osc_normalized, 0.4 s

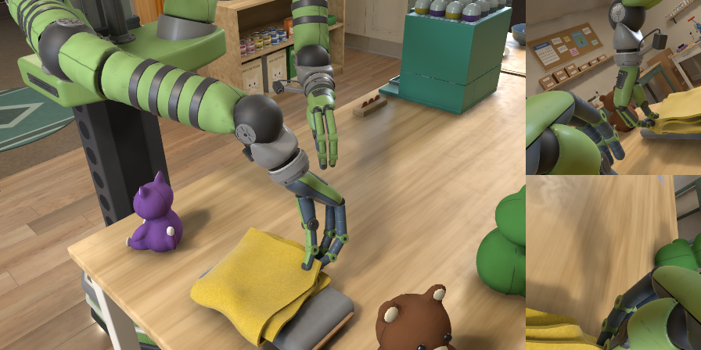R 890 -205 68, 27 -34 -90, 38 90 -22, 4, tips 15 27 146, 24 47 144, 6 46 144. L 750 -13 116, 43 -34 -84, -66 52 -55, 39, tips 15 -14 146, 23 -68 144, 6 -68 144. Camera 1297 -665 613, -64 56 -53, 69 72 -6

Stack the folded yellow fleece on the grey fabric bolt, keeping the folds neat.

[0.022, 0.057, -0.026, 0.000, 0.000, 0.000, 1.00, 0.000, 0.000, 0.000, 0.000, 0.000, 0.000, 0.000, 0.000, 0.000, 0.000, 0.000, 0.000, 0.000, 0.000, 0.000, 0.35, 0.000, 0.000, 0.000, 0.000, 0.000, 0.000, 0.000, 0.000, 0.000]
